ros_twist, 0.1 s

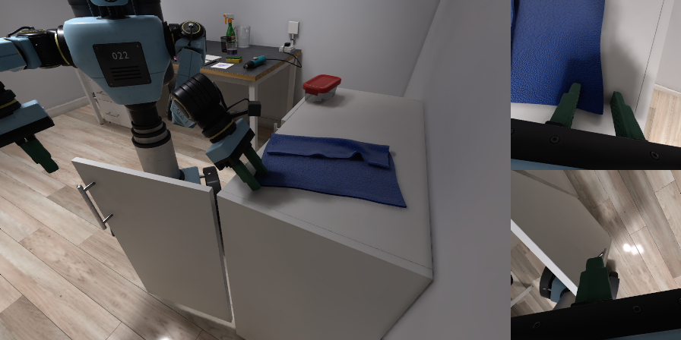R 517 -127 856, 6 19 -98, 43 -89 -15, 0. L 639 294 817, 32 49 -81, 80 -60 -5, 41. Camera 1031 169 1155, -76 23 -61, 29 96 -1

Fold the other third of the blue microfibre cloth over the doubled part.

right_twist: {linear: {x: 0.000, y: 0.000, z: 0.000}, angular: {x: 0.00, y: 0.00, z: 0.00}}
right_gripper: {position: 0.000}
left_twist: {linear: {x: 0.000, y: 0.000, z: 0.000}, angular: {x: 0.00, y: 0.00, z: 0.00}}
left_gripper: {position: 0.041}
